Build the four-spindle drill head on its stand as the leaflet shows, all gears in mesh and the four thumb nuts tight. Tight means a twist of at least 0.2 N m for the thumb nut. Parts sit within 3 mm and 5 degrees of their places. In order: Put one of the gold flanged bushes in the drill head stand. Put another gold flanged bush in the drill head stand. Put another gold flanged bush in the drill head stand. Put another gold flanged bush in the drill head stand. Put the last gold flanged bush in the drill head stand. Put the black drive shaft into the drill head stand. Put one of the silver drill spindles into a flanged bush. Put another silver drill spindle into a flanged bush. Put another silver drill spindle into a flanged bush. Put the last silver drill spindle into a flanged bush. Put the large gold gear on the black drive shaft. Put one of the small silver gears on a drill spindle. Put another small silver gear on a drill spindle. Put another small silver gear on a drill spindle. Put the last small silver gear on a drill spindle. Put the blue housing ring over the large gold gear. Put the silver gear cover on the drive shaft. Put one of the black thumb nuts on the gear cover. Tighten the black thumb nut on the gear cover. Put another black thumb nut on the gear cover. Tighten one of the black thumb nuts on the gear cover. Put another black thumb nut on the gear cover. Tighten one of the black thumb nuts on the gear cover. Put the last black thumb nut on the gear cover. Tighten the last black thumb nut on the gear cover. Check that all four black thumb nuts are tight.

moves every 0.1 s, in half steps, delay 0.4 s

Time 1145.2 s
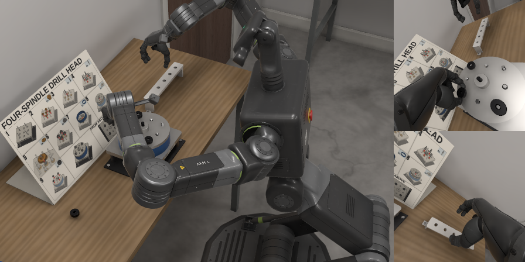C543 R462804655499600499411500546059t515510624i524584625m506584625r490540566l478539560e530767708 L440817584500600500533500406003t502466624i528441626m507456575r490459567l479460560e472770487

Lt513509500i487492500
Lt517507500i484494500
Lt513503500i489498500
Lt506496499i495505499
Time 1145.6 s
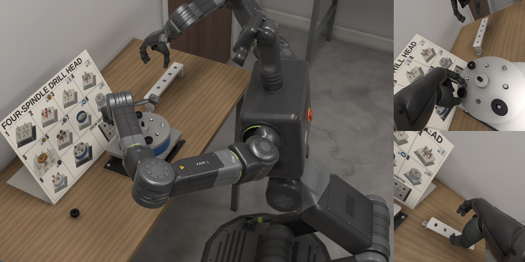C543 R462804655500600499411500546059t515510624i524584625m506584625r490540566l478539560e530767708 L439817584500600500533500406006t498468624i532439626m507456575r490459567l479460560e472770487

Lt502489498i500511498
Lt501487498i502513498
Lt498489498
Lt497490498i502510498
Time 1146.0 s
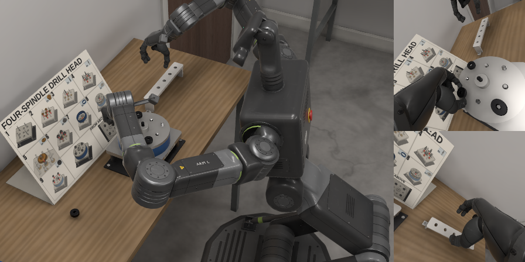C543 R462804655500600499411500546059t515510624i524584625m506584625r490540566l478539560e530767708 L439817584500600500533500406018t515476624i516431626m507456575r490459567l479460560e472770487

Lt496489498i503510497
Lt496489498i505511497
Lt495487498i505511497
Lt496486498i505512497
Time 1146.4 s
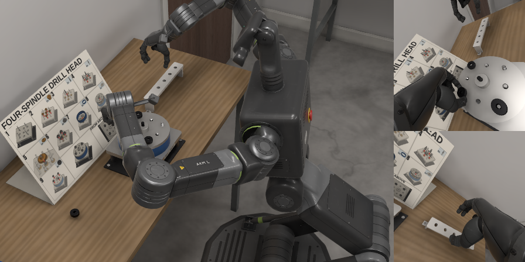C543 R462804655500600499411500546059t515510624i524584625m506584625r490540566l478539560e530767708 L439817584500600500533500406012t516472624i515436626m507456575r490459567l479460560e472770487

Lt497486498i503513497
Lt499486498i502513497
Lt501487498i500513497
Lt496499500i504501500
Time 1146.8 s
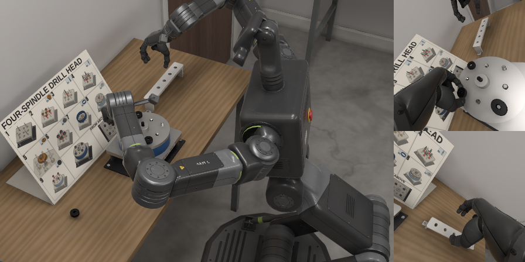C543 R462804655500600499411500546059t515510624i524584625m506584625r490540566l478539560e530767708 L440817584500600500533500406011t509471624i521436626m507456575r490459567l479460560e472770487

Lt494502500i504498500
Lt496503500i503497500
Lt502506500i498494500
Lt510508500i490492500
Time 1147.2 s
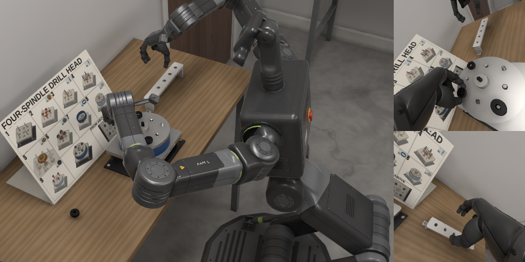C543 R462804655499600499411500546059t515510624i524584625m506584625r490540566l478539560e530767708 L440817584500600500533500406003t502466624i528441626m507456575r490459567l479460560e472770487

Lt516508500i484492500
Lt515504499i487497499
Lt509499499i493503499
Lt504492498i499509498
